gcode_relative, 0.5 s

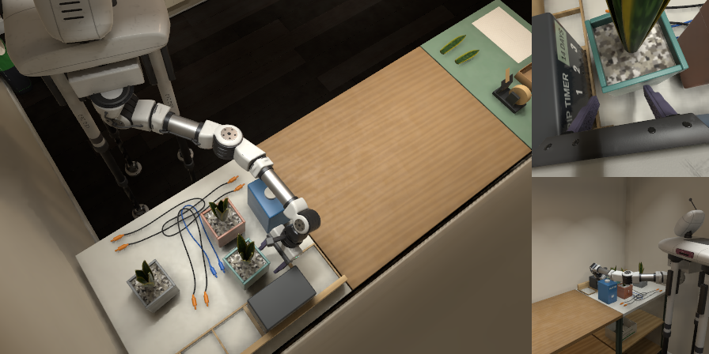R 802 330 72, 14 -52 -84, -95 -31 4, 78. Base. Camera 1113 162 1465, -39 16 -91, 31 95 4

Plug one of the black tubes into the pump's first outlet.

G91 G1 X10.9 Y-13.0 Z0.6 A0.0 B0.0 C0.0 S78.0
